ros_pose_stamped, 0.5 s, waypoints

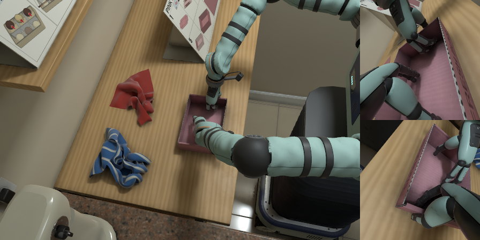R 483 -69 20, -14 -35 -93, 33 86 -38, 5, tips 12 35 103, 19 48 103, 4 58 102. L 516 68 12, 2 -2 -100, -52 86 -3, 81, tips 13 7 103, 18 -90 104, 3 -88 106. Base. Camera 384 589 1038, 19 -47 -86, -97 -22 -9
right_pose: {position: {x: 0.4830, y: -0.0687, z: 0.0204}, orientation: {x: -0.180, y: -0.965, z: 0.188, w: 0.036}}
right_gripper: {position: 0.0052}
right_thumb: {thumb_x: 0.0117, thumb_y: 0.0350, thumb_z: 0.1031}
right_index: {index_x: 0.0188, index_y: 0.0479, index_z: 0.1028}
right_middle: {middle_x: 0.0036, middle_y: 0.0578, middle_z: 0.1024}
left_pose: {position: {x: 0.5159, y: 0.0676, z: 0.0124}, orientation: {x: -0.268, y: 0.963, z: -0.011, w: 0.009}}
left_gripper: {position: 0.0806}
left_thumb: {thumb_x: 0.0127, thumb_y: 0.0067, thumb_z: 0.1026}
left_index: {index_x: 0.0176, index_y: -0.0896, index_z: 0.1040}
left_middle: {middle_x: 0.0027, middle_y: -0.0880, middle_z: 0.1055}
base: {forward: 0.0000, left: 0.0000, turn_left: 0.000}

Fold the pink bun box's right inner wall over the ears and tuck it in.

right_pose: {position: {x: 0.4859, y: -0.0713, z: 0.0653}, orientation: {x: -0.137, y: -0.983, z: 0.118, w: 0.016}}
right_gripper: {position: 0.0170}
right_thumb: {thumb_x: 0.0122, thumb_y: 0.0275, thumb_z: 0.1035}
right_index: {index_x: 0.0188, index_y: 0.0569, index_z: 0.1041}
right_middle: {middle_x: 0.0036, middle_y: 0.0655, middle_z: 0.1034}
left_pose: {position: {x: 0.5143, y: 0.0695, z: 0.0012}, orientation: {x: -0.267, y: 0.964, z: 0.001, w: -0.001}}
left_thumb: {thumb_x: 0.0147, thumb_y: 0.0063, thumb_z: 0.1030}
left_index: {index_x: 0.0176, index_y: -0.0898, index_z: 0.1043}
left_middle: {middle_x: 0.0052, middle_y: -0.0850, middle_z: 0.1075}
base: {forward: 0.0002, left: 0.0002, turn_left: 0.001}
